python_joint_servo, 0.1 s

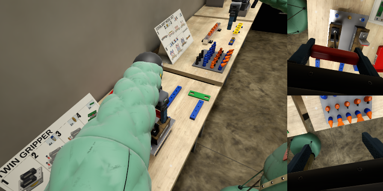R joints 27 98 1 107 -74 114 -161, 513 -672 317, 0 0 -100, 0 -100 0, 110. L joints 144 34 -125 119 -51 73 149, 601 92 262, 0 0 -100, 100 -10 0, 83. Torso joints 480. Base. Camera 376 408 738, 45 -56 -70, -83 -54 -11
right.servo_j([0.478, 1.716, 0.011, 1.869, -1.284, 1.992, -2.817])
right.gripper.move(0.110)
left.servo_j([2.517, 0.598, -2.179, 2.071, -0.889, 1.279, 2.601])
left.gripper.move(0.083)
torso.move(0.480)
base.move(0.000, 0.000, 0.000)

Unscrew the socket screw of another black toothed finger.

right.servo_j([0.481, 1.715, 0.010, 1.869, -1.285, 1.993, -2.817])
left.servo_j([2.489, 0.620, -2.117, 2.051, -0.896, 1.337, 2.370])
left.gripper.move(0.060)
